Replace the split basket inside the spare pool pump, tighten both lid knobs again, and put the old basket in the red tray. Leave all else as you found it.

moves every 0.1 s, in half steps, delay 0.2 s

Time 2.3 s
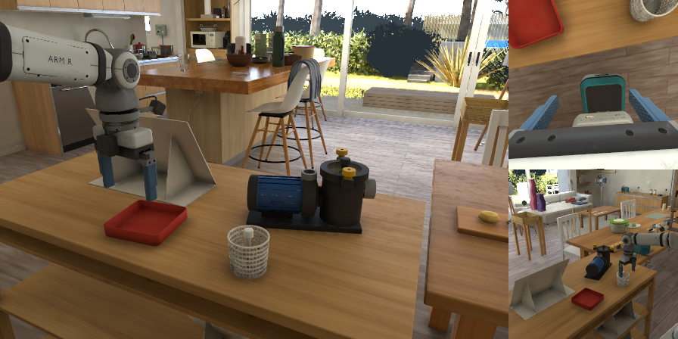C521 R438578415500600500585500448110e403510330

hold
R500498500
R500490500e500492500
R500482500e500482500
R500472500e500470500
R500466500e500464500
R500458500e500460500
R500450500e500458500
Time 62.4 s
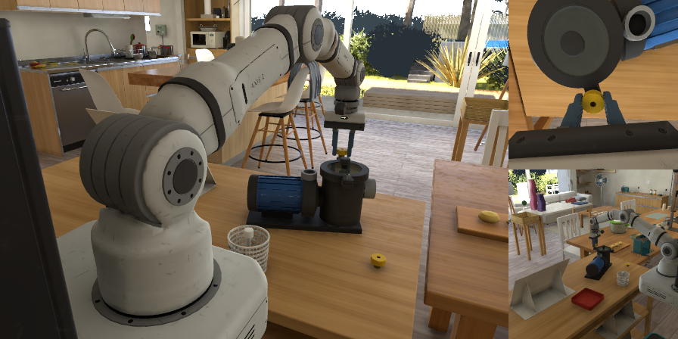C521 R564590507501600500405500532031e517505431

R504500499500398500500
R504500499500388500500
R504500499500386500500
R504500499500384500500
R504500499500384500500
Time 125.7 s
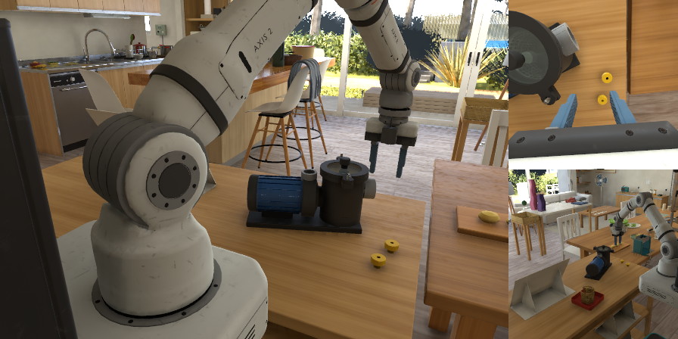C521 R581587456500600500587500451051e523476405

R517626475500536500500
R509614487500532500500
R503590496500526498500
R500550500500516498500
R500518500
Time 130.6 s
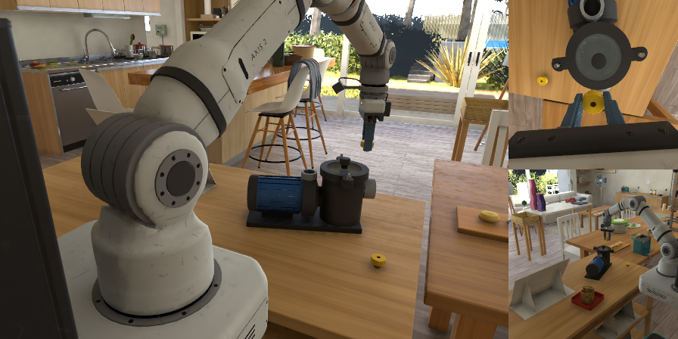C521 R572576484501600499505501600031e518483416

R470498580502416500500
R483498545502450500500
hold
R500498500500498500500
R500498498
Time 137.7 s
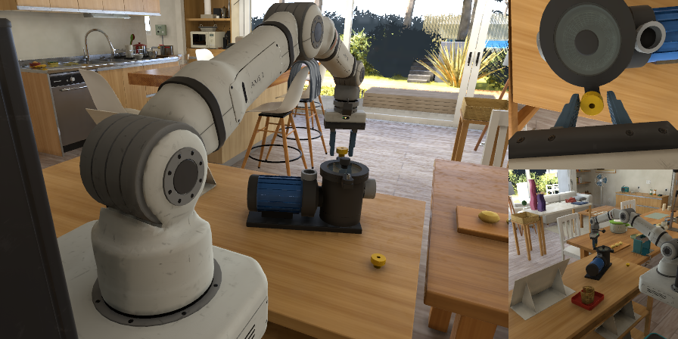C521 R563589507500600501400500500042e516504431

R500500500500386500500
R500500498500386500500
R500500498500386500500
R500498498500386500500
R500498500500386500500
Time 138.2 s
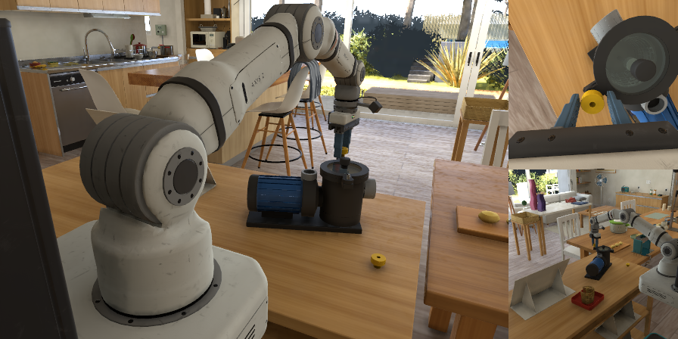C521 R563590507499600501449500414042e517504431

R500498500500386500500
R500500500500386500500
R500500500500386500500
R500500500500386500500
R500498500500386500500
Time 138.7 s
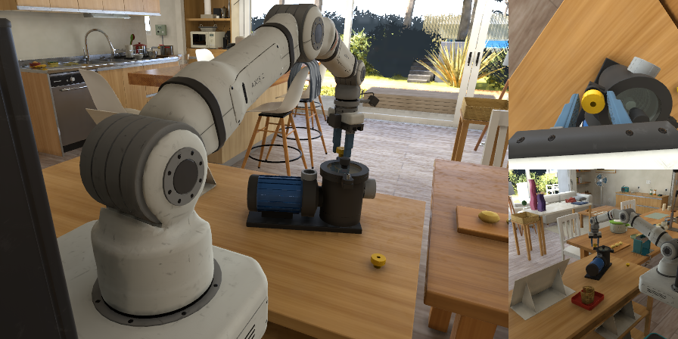C521 R564589507499600500548501412042e517504431

R500498500500386498500
R500500500500386498500
R498500500500386500500
R500500500500386500500
R500500500500386500500
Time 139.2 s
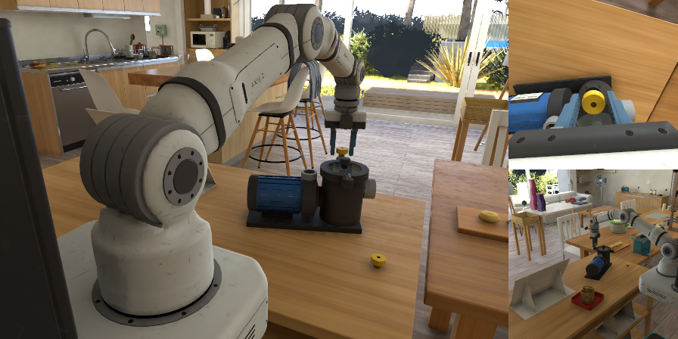C521 R564589507500600500600500497042e517504431

R500500500500386500500
R498500500500386500500
R500498500500386500500
R500498498500386500500
R500498498500386500500
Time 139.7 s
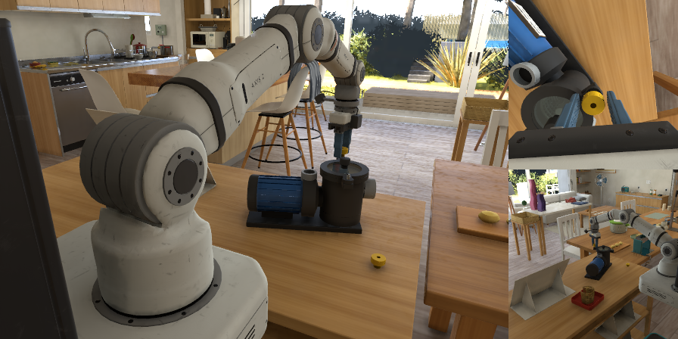C521 R564590507500600500553500585042e517505431

R500498500500386500500
R500498500500386500500
R500500500500392500500
R500500500502432500500
R500500500502474500500
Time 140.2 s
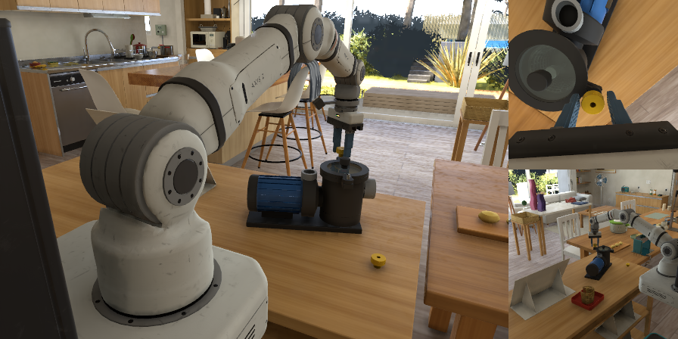C521 R564589507500600500453500588042e517505431

hold
hold
R500498500500500500460
R500498500500500500460
R500498500500500500460
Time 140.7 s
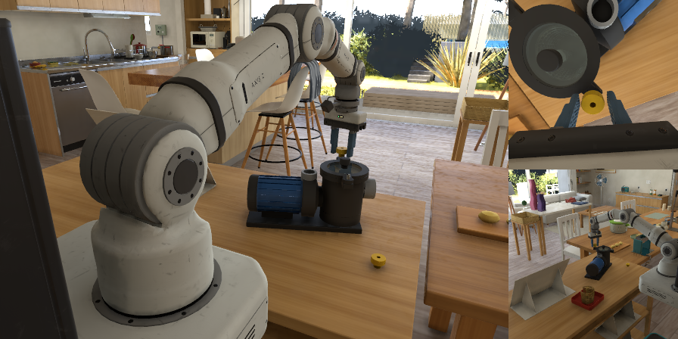C521 R564589507500600501429500570042e517504431

R500500498500500500460
R498500500
hold
R498500500500508500500
R498500500500548500500
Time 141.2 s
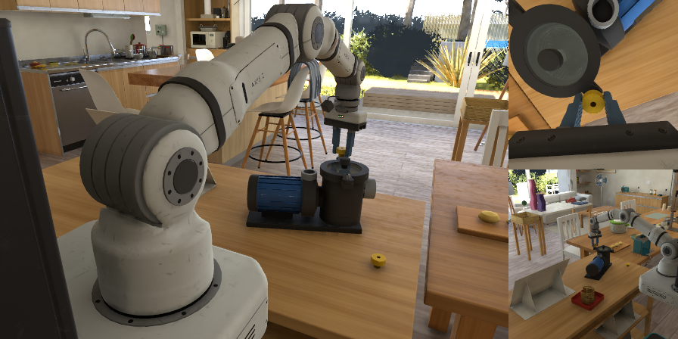C521 R564589507500600501429500570032e517504431

R498500500500588500500
R498500500500610500500
R498500500500614500500
R498500500500616500500
R498500500500616500500
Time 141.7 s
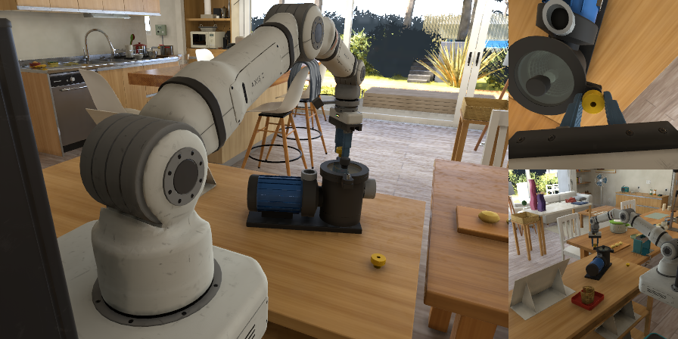C521 R564589507501600500484500599032e517504431

R498500500500614500500
R500500500500614500500
R500502500500614500500
R500502500500614500500
R498502500500614500500
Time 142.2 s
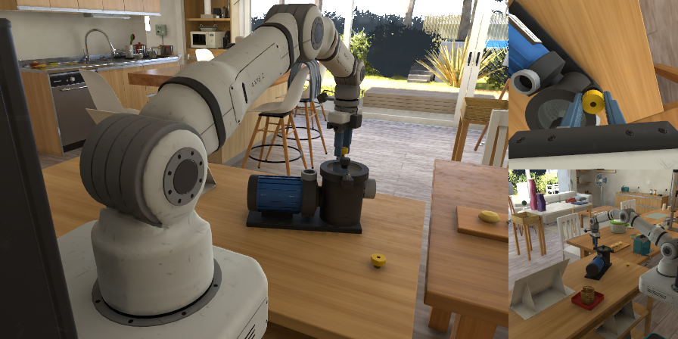C521 R564589507501600500577500564032e517504431

R498502500500616500500
R498502500500616500500
R498502500500614500500
R500502500500614500500
R500502500500614500500
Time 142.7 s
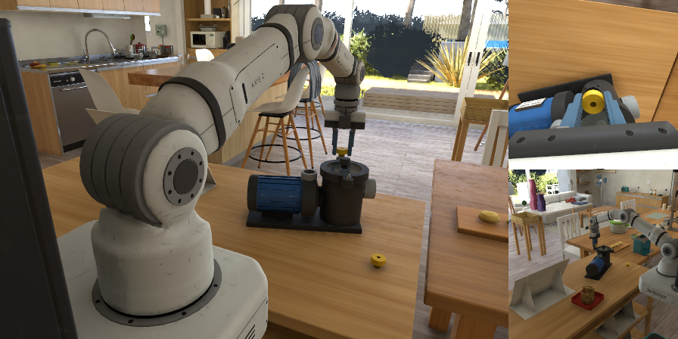C521 R564589507500600499594500465032e517505431

R498500500500614500500
R498500500500614500500
R498500500500614500500
R498500500500614500500
R498500500500614500500
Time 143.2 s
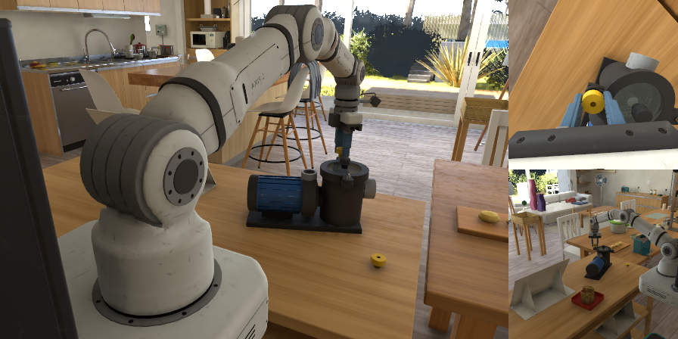C521 R564589507500600500518500402032e517505431

R498500500500614500500
R498500500500614500500
R498500500500614500500
R498500500500616500500
R498500500500616500500
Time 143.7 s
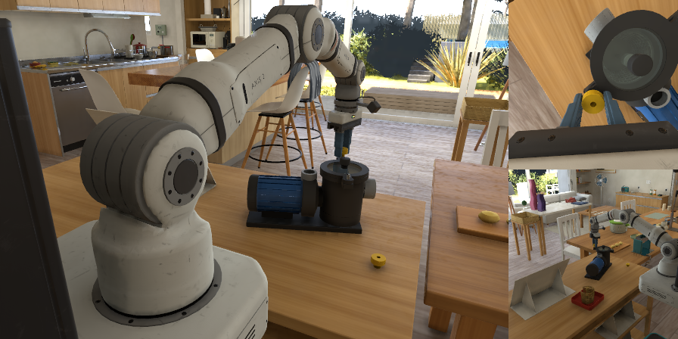C521 R564589507500600500424500435032e517505431

R498500500500614500500
R500500500500606500500
R500500500500568500500
R500500500500526500500
hold
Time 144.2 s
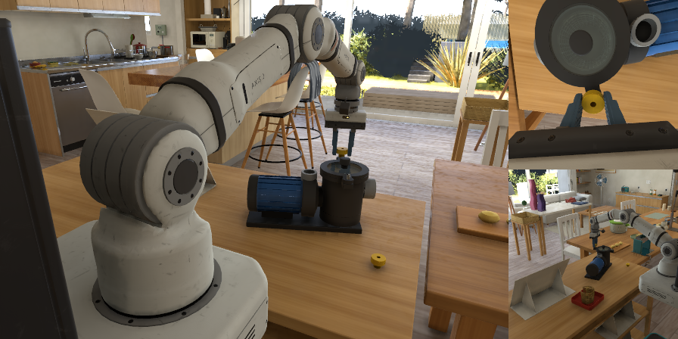C521 R564589507500600501404500527032e517505431

hold
R500500500500500500514
R500500500500500500510
hold
hold
R498498500500492500500
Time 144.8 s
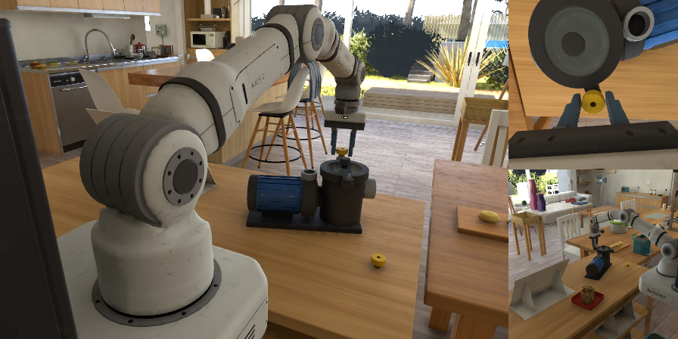C521 R564589507500600501405500532042e517505431

R498500500500454500500
R500500500500412500500
R500500500500390500500
R500500500500386500500
R500500500500386500500
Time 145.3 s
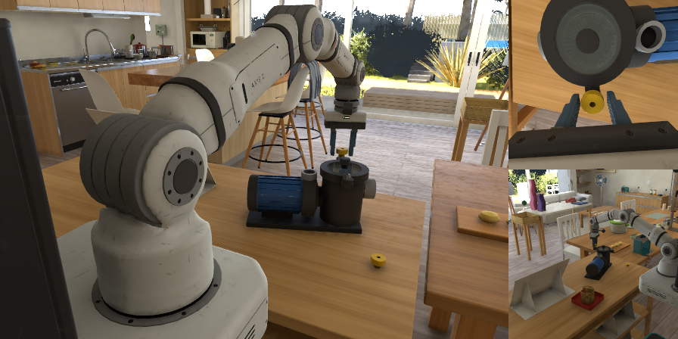C521 R564590507500600500400500500042e517505431

R500498500500386500500
R500498500500386500500
R500498500500386500500
R500500500500386500500
R498500498500386500500
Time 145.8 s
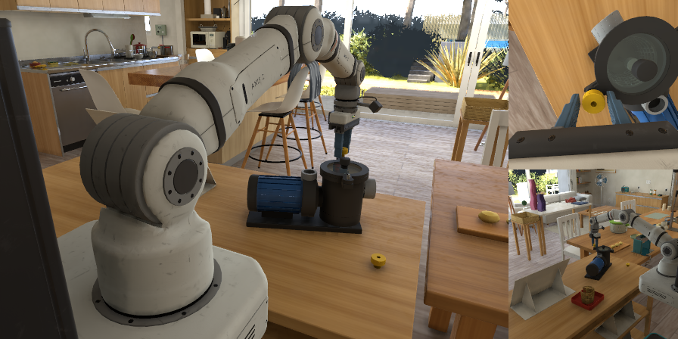C521 R564589507500600500449500414042e517505431

R498500498500386500500
R500498500500386500500
R500500500500386500500
R500500500500386500500
R500498500500386500500
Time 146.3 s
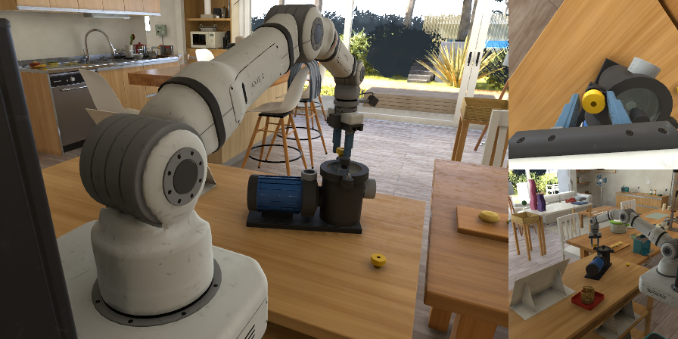C521 R564589507500600500549500413042e517505431

R500498498500386500500
R500500498498386500500
R500500500500386500500
R500500500500386500500
R500498498500386500500
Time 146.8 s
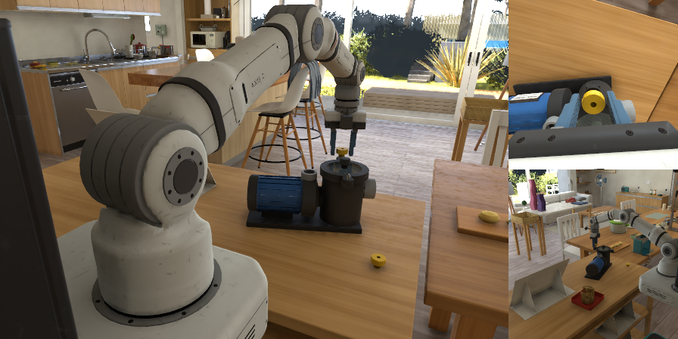C521 R564589507500600499600500498042e517505431

R500498500500386500500
R498498500500386500500
R498500500500386500500
R500498500500386500500
R500498500500386500500
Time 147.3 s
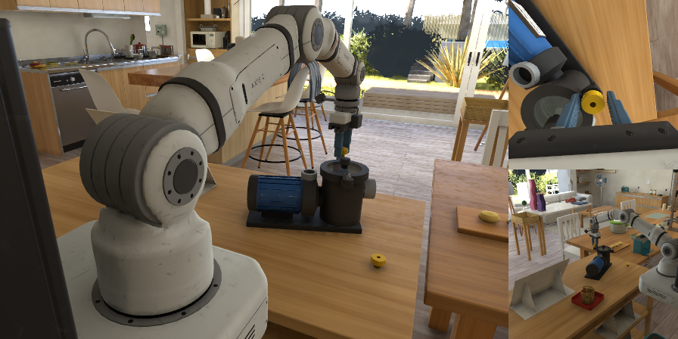C521 R564589507500600499553500585042e517505431

R500500500500386500500
R500500500500386500500
R500498500502394500500
R500498500502432500500
R500498498500474500500
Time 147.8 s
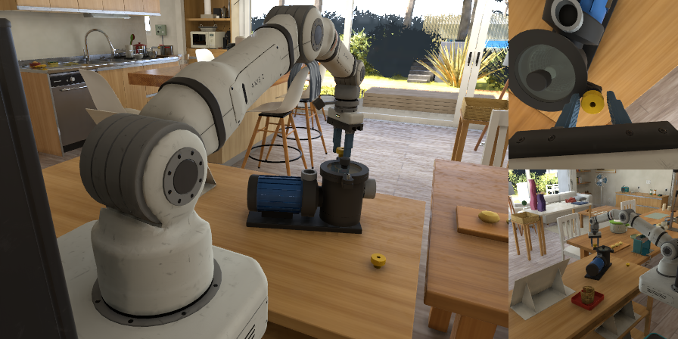C521 R564589507501600500453501588042e517505431

hold
R500500500500500500500
hold
R500500500500500500460
R500500500500500500460
R500500500500500500460
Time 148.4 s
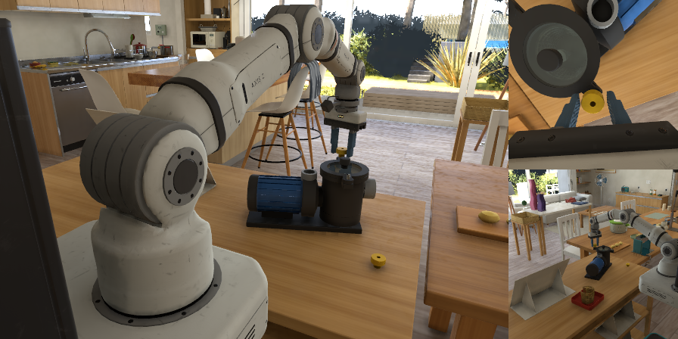C521 R564589507500600500429500570042e517505431

R500498498500500500467
hold
hold
R500498500500508500500
R500498500500546500500
